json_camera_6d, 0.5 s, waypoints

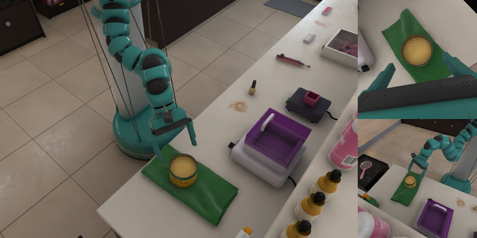R -6 96 850, 27 92 29, -89 36 -29, 110. Camera 1683, -1 -65 -76
{"arm": {"position": [-0.006, 0.096, 0.850], "rotation": [0.371, 0.175, -0.912, -0.887, 0.357, -0.293], "gripper": 0.110}}

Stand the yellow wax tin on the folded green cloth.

{"arm": {"position": [-0.012, 0.072, 0.842], "rotation": [0.374, 0.181, -0.910, -0.887, 0.355, -0.295], "gripper": 0.110}}
